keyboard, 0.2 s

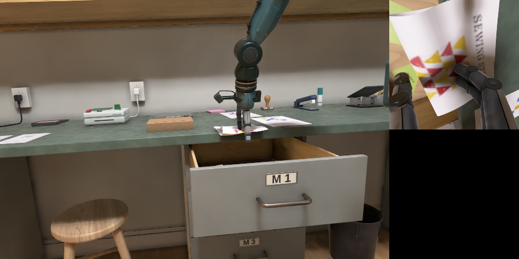R 144 138 738, 1 94 34, -1 -34 94, 59, tips 0 -67 121, 10 7 123, -10 7 123. Camera 336, -1 18 98, 100 5 0

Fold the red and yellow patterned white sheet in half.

> f1 s1 i7 q1 x1
